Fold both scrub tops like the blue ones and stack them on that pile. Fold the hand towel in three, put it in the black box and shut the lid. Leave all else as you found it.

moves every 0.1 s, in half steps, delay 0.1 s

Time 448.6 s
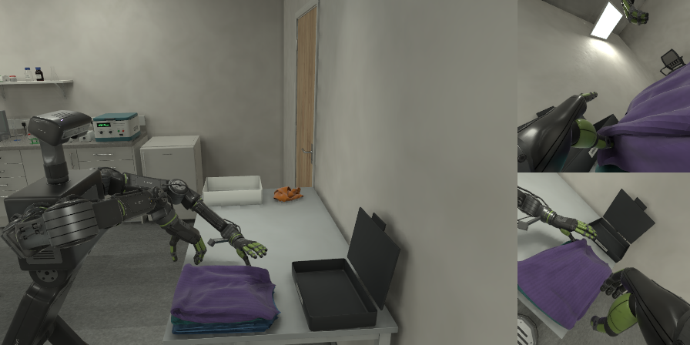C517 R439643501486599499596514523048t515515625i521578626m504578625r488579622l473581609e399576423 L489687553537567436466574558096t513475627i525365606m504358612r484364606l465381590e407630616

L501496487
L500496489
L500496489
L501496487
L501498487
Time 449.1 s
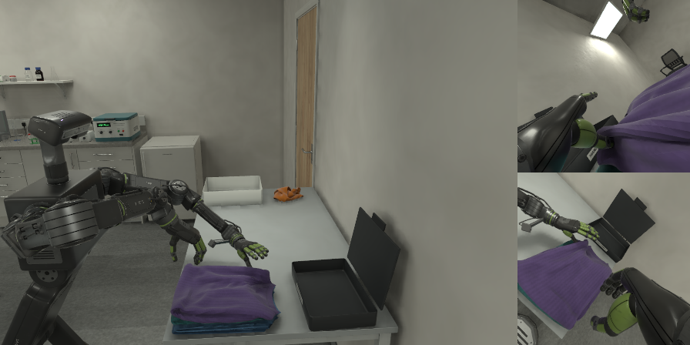C517 R439643501486599499596514523048t515515625i521578626m504578625r488579622l473581609e399576423 L490687550538567436466574558096t513475627i525365606m504358612r484364606l465381590e408630614

L501498490
L501498490
L501498487
L500498486
L500498489
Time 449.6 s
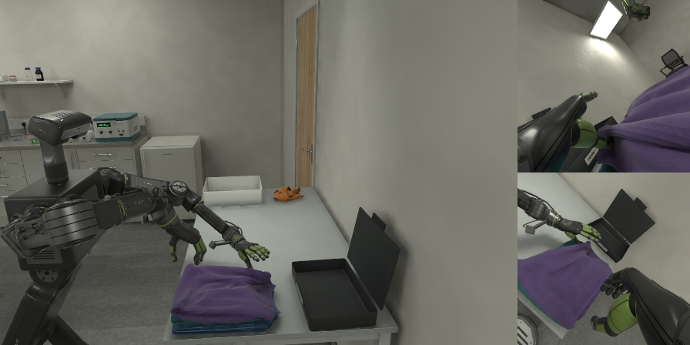C517 R439643501486599499596514523048t515515625i521578626m504578625r488579622l473581609e399576423 L491687547538567436466574558096t513475627i525365606m504358612r484364606l465381590e409631612

hold
hold
hold
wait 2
L496488496
L496480493
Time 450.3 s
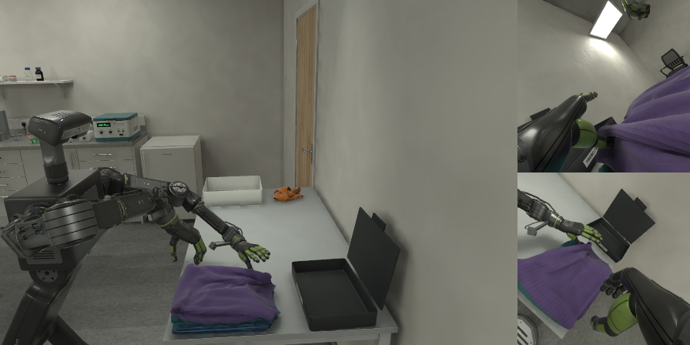C517 R439643501486599499596514523048t515515625i521578626m504578625r488579622l473581609e399576423 L491687546537567436466574558096t513475627i525365606m504358612r484364606l465381590e409631611

L497482494t500499500
hold
L499496499
hold
hold
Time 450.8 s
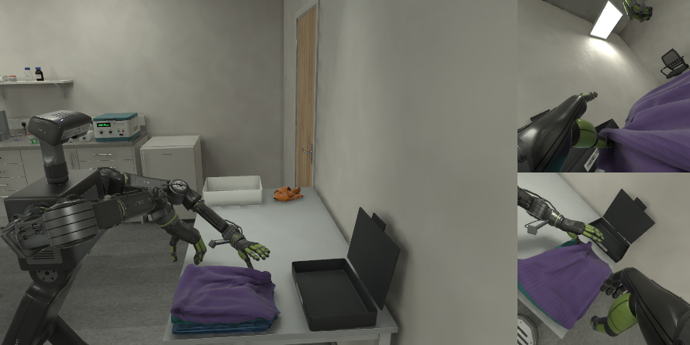C517 R439643501486599499596514523048t515515625i521578626m504578625r488579622l473581609e399576423 L491684545538567436466574558096t512474627i525365606m504358612r484364606l465381590e409629613

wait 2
Lt503478497i497531518m500541514r503534516l508518514
Li496534519
L497498500t502482497
Lr501511502
Li500501500m500505500r501506500l500503502
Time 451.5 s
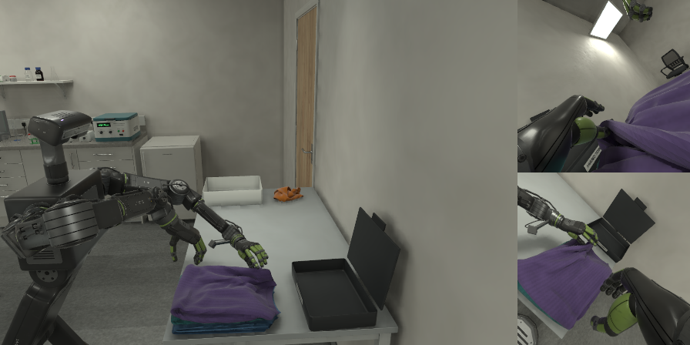C517 R439643501486599499596514523048t515515625i521578626m504578625r488579622l473581609e399576423 L491684545538567436466574558040t515454625i521401626m504398625r487397622l472398604e409629612

Li500498499m500505500r500505500l500504502
Lr500506500
Lm500505500r500506500
Lm500505500r500505500l500502501
Li500495498m500505500r500505500
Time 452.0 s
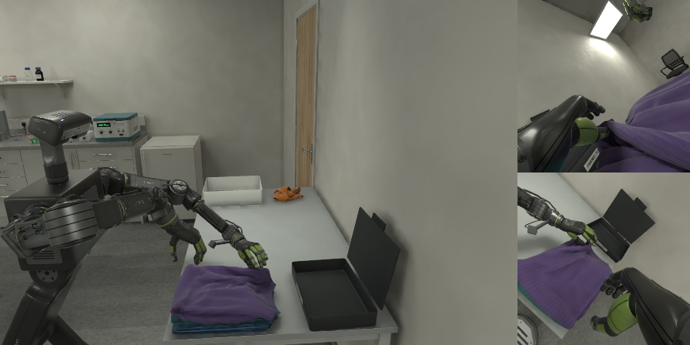C517 R439643501486599499596514523048t515515625i521578626m504578625r488579622l473581609e399576423 L491684545538567436466574558034t515453624i521405627m504404625r487406621l472402606e409629612

Li501492498m500505500r500505500l500502501
Lm500505500r500505500l500503501
Lm500505500r500505500l500504502
Li500497499m500505500r500505500
Lm500505500r500505500l500508502
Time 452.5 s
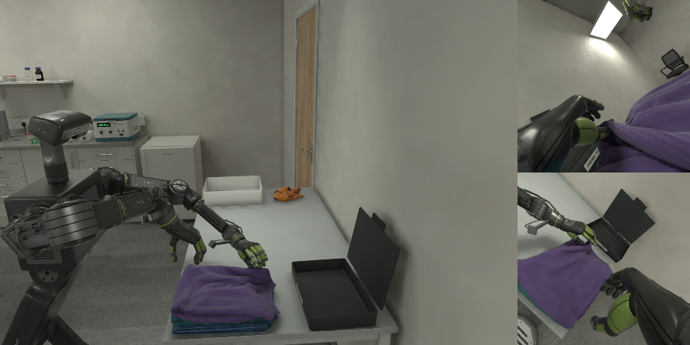C517 R439643501486599499596514523048t515515625i521578626m504578625r488579622l473581609e399576423 L491684545538567436466574558034t515453624i521397625m504412625r487413621l472407608e409629612

Lm500505500r500505500l500508501
Lm500505500r500505500l500507501
Lm500505500r500505500l500505500
Lm500505500r500505500l500505500
Lm500505500r500505500
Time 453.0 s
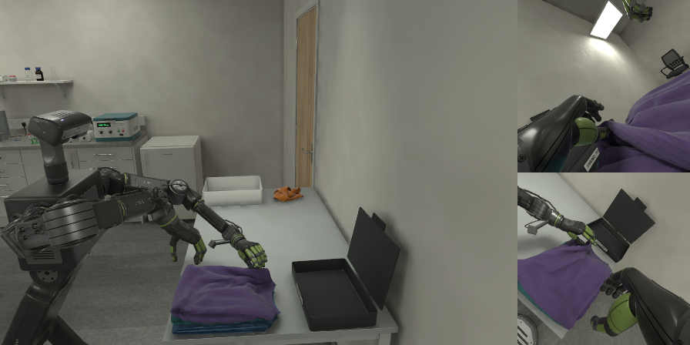C517 R439643501486599499596514523048t515515625i521578626m504578625r488579622l473581609e399576423 L491684545538567436466574558030t515453624i521398625m504419625r488421621l472417609e409629613

Lm500505500r500505500l500504500
Lm500505500r500505500l500505500
Lm500505500r500505500l500505500
Lm500505500r500505500l500505500
Lm500505500r500505500l500505500
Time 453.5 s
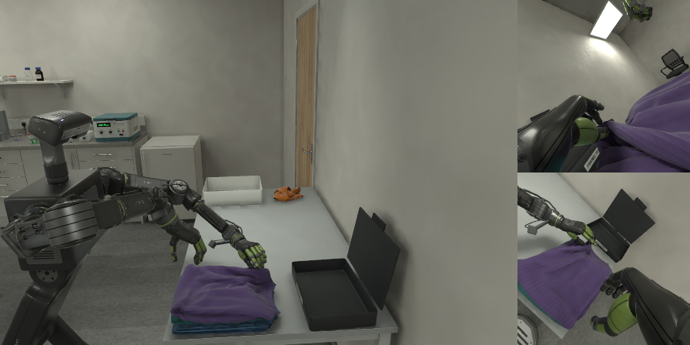C517 R439643501486599499596514523048t515515625i521578626m504578625r488579622l473581609e399576423 L491684545538567436466574558026t515453624i521398625m504427625r488429621l472425609e409629613

Lm500505500r500505500l500505500
Lm500505500r500505500l500505500
Lm500505500r500505500l500505500
Lm500505500r500505500l500505500
Lm500505500r500505500l500505500
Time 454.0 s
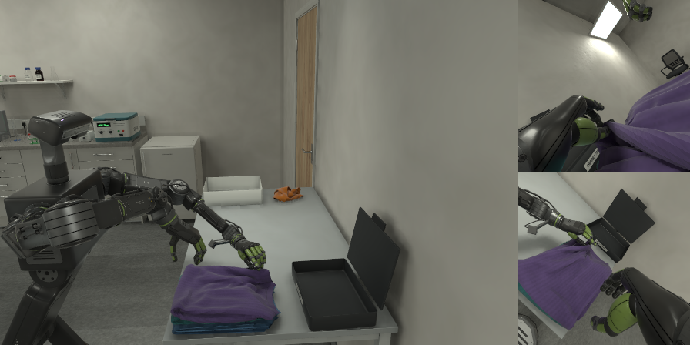C517 R439643501486599499596514523048t515515625i521578626m504578625r488579622l473581609e399576423 L491684545538567436466574558022t515453624i521398625m504435625r488436621l472432609e409629612

Lm500505500r500505500l500506500
Lm500505500r500505500l500506500
Lm500506500r500505500l500506500
Lm500506500r500505500l501506500
Lm500506500r500505500l501506500
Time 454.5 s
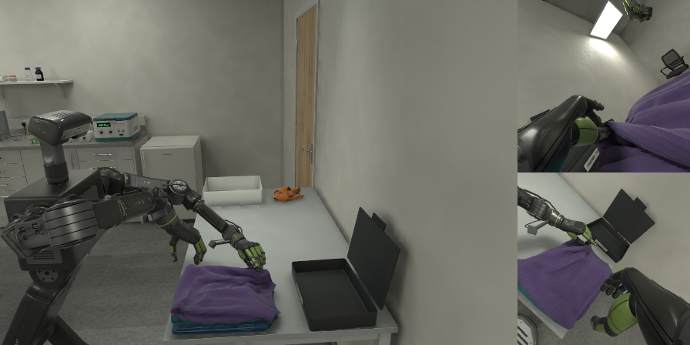C517 R439643501486599499596514523048t515515625i521578626m504578625r488579622l473581609e399576423 L491684545538567436466574558020t515454625i521398625m504441626r488444622l472441609e409629612

Lm500507499r500505500l500506500
Lm500508499r500505500l500505500
Lm500508498r500505500l500506500
Lm500508498r500504500
Lt501492498i500501500m500504497r500482501l498489501
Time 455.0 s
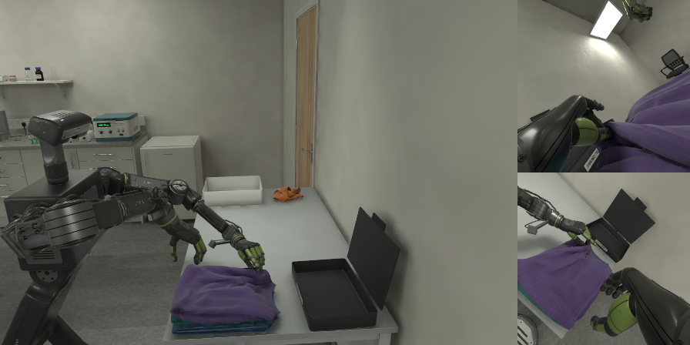C517 R439643501486599499596514523048t515515625i521578626m504578625r488579622l473581609e399576423 L491684545538567436466574558020t515457625i521398625m504446627r487451622l472450610e409629612

Lt501486496i500504501m500505497r500476500l500476500
Lt502481493i500506501m501506496
Lt501483494i500503501
hold
hold
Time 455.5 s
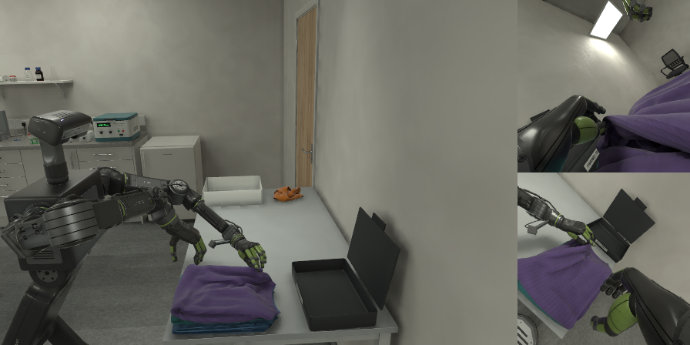C517 R439643501486599499596514523048t515515625i521578626m504578625r488579622l473581609e399576423 L491684545538567436466574558000t517441620i521407628m505451624r487428622l472427610e409629612

hold
Lt499498499
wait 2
L496498507
L495500517
L491504530
L490506540
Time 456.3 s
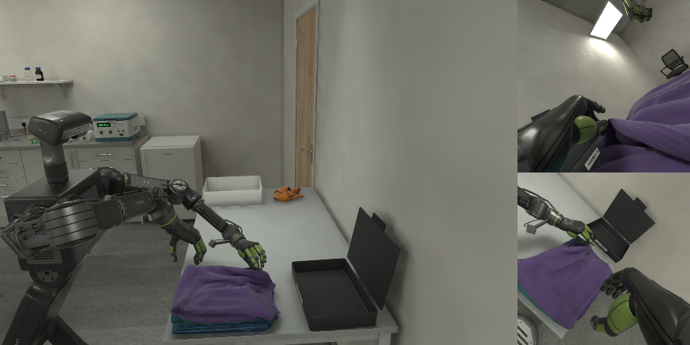C517 R439643501486599499596514523048t515515625i521578626m504578625r488579622l473581609e399576423 L491684546538567436466574558000t517440620i521405627m505451624r487428622l472427610e408629613

L490504543
L491500541
L490496540
L498498487t498513504i500496498m499502501r500506500l500504500
Li500496498
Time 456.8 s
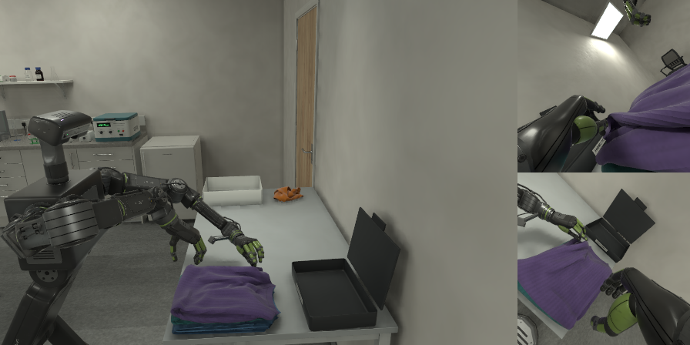C517 R439643501486599499596514523048t515515625i521578626m504578625r488579622l473581609e399576423 L489686558538567436466574558000t517440620i521405627m505451624r487428622l472427610e406629618

Lt498515504m500498501l500505500
Lt498510502r500506500l501506500
Li500496498r500506500l501506500
Lt498505501i500494498m500497501r500503500l500503500
Lt499498498i500496499m500499500r500492500l500492500
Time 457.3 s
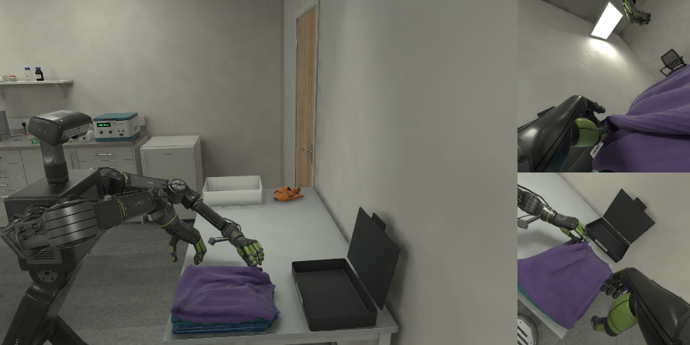C517 R439643501486599499596514523048t515515625i521578626m504578625r488579622l473581609e399576423 L489686554538567436466574558009t517453623i521405627m505452624r487437622l473434610e406630617

Lt501485492i500503500m500503498e494512500
Lt503473484i500512502m500507496e489526503
L497498500t503472483i500515502m500508496e482530505
Lt502483489e484530502
Lt500495497i500504500e486530498
